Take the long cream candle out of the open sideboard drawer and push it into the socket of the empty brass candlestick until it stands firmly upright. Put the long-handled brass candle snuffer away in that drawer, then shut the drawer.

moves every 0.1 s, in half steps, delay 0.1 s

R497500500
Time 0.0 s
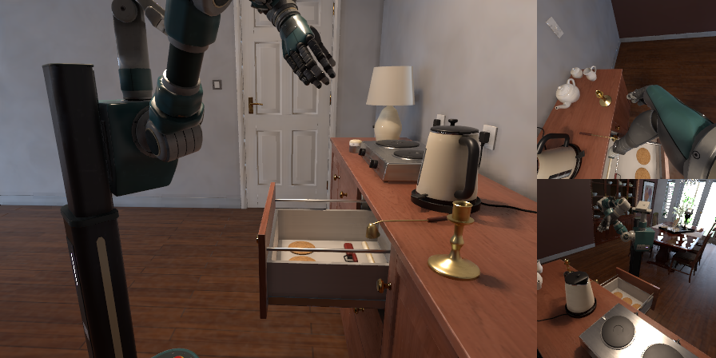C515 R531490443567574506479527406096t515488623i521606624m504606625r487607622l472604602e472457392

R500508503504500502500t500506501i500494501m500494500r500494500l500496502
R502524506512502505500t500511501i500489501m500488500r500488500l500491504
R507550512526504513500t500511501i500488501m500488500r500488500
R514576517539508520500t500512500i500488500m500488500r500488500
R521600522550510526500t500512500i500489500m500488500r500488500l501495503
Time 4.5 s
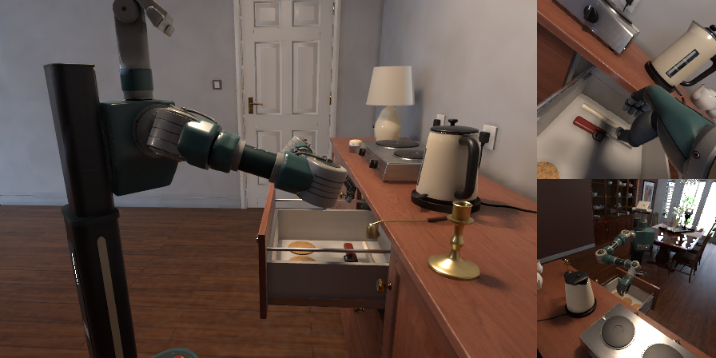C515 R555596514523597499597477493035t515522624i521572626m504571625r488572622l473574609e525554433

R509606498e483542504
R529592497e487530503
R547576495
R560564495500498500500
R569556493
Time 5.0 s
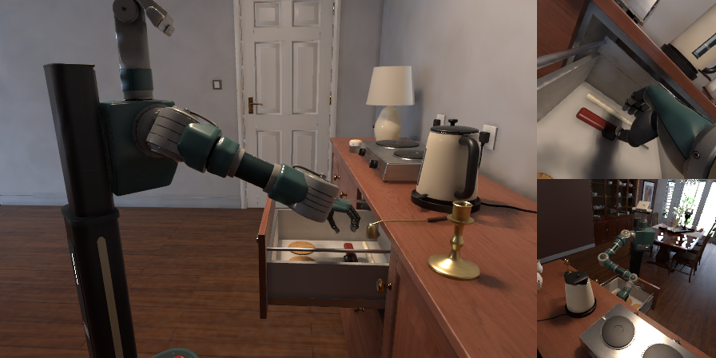C515 R562618514526597498596474493035t515522624i521572626m504571625r488572622l473574609e522561434

R572552493500496503500
R565546494
R555534494
R535520495
R514506499
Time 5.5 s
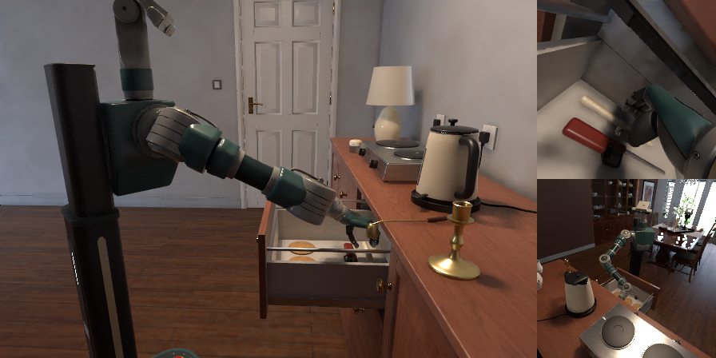C515 R579631512524597498597476495035t515522624i521572626m504571625r488572622l473574609e521564438

hold
R498496501500500500500
hold
hold
R502506499501500504500
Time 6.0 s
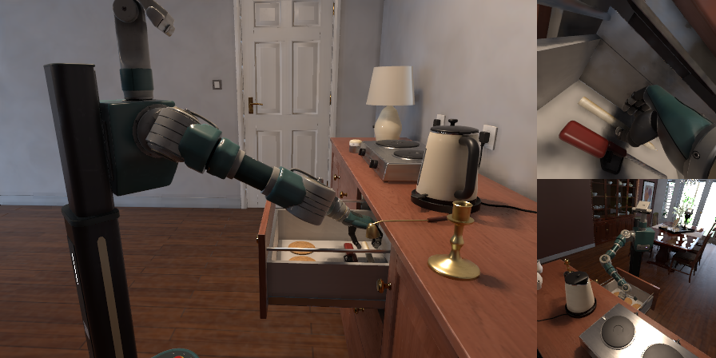C515 R579631513524597498597476495035t515522624i521572626m504571625r488572622l473574609e521564438

R509518498500500510500
R513528497500500513500
R513530500500500513500
R507528499502500509500e498502517
R503524500501500504500
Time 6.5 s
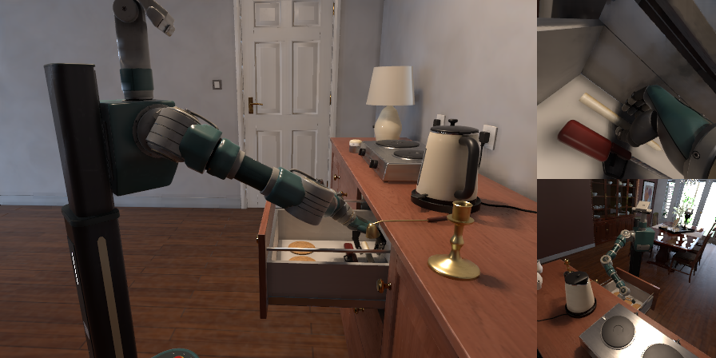C515 R582638513514599499599486495035t515522624i521572626m504571625r488572622l473574609e520565441

R500520497
R497518500
R497512500
R497510500
Rt501500501
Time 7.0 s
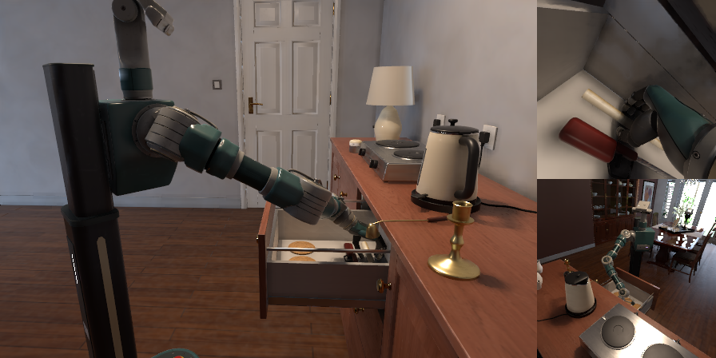C515 R582641512514599499599486495034t514522624i521572626m504571625r488572622l473574609e519565442

hold
Rt501499501i500499500r500499500
R499508498t501504501i500494500m500496501r500495500l500495500
R499502498498500501500
R499502498500500503500t501505500i500494500m500495500r500495500l500495500
R500502497501500504500t501506500i500494500m500494500r500495500l500495500
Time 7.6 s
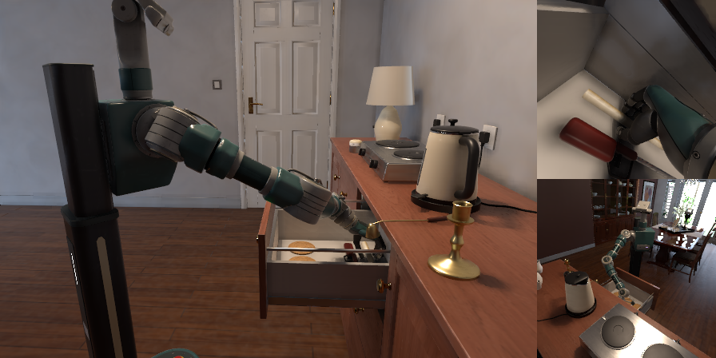C515 R582641513511599499599489495027t514524625i521566626m504568626r488567622l473570609e520565442

R499502498501500507500t501507500i500494500m500494500r500495500l500495500
R499502498501500507500t501506500i500494500m500495500r500495500l500495500
R497502500499500506500t500506500i500494500m500494500r500495500l500495500
Rt501502499i500499499m500494499r500495500l500495500
Rt501506498i500496498m500499499r500494500l500493500
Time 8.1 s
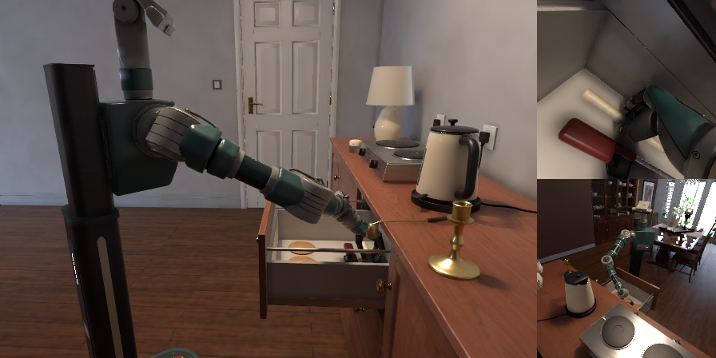C515 R582641512506600500600494495016t515529625i521560626m504560626r488560622l472562609e520565443

Rt501511497i500494498m500500499r500495500
Rt501516496i500492498m500499499
Rm500498499r500497499
R494490499i499492497m500497499r500496498
R489472499i499491497
